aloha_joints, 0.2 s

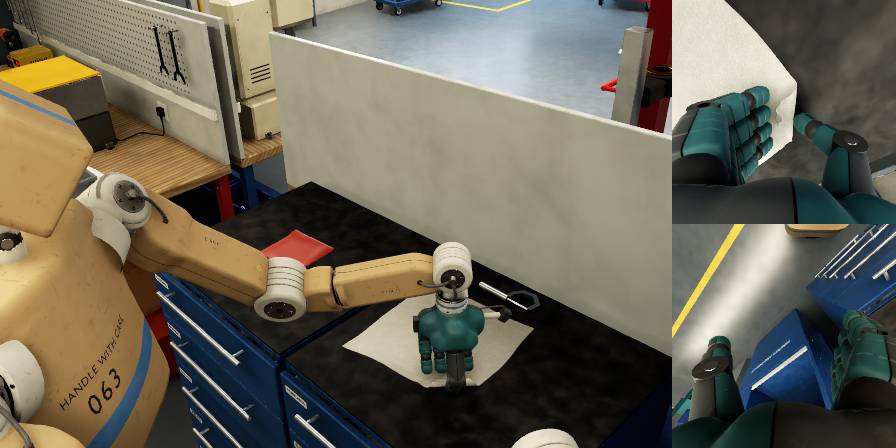R joints 57 16 62 19 -117 -80, 661 -243 178, 0 0 -100, 0 100 0, 156, tips 0 -96 181, 43 93 184, 14 93 184, -14 93 184, -43 93 184. L joints 39 21 65 -160 103 -81, 611 337 25, 0 1 -100, 10 -99 -1, 33, tips 0 29 178, 43 -30 182, 14 -30 182, -14 -30 182, -43 -30 182. Torso joints 743. Camera 521 -673 1001, -10 85 -52, 99 7 -7
[0.673, 0.365, 1.142, -2.788, 1.805, -1.421, 0.21, 0.000, 0.029, 0.178, 0.043, -0.030, 0.182, 0.014, -0.030, 0.182, -0.014, -0.030, 0.182, -0.043, -0.030, 0.182, 0.987, 0.283, 1.086, 0.325, -2.042, -1.403, 1.00, 0.000, -0.096, 0.181, 0.043, 0.093, 0.184, 0.014, 0.093, 0.184, -0.014, 0.093, 0.184, -0.043, 0.093, 0.184, 0.743]

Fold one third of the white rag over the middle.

[0.666, 0.370, 1.141, -2.780, 1.797, -1.423, 0.07, 0.000, 0.015, 0.173, 0.043, -0.022, 0.181, 0.014, -0.022, 0.181, -0.014, -0.022, 0.181, -0.043, -0.022, 0.181, 0.986, 0.283, 1.088, 0.325, -2.043, -1.403, 1.00, 0.000, -0.096, 0.181, 0.043, 0.093, 0.184, 0.014, 0.093, 0.184, -0.014, 0.093, 0.184, -0.043, 0.093, 0.184, 0.743]
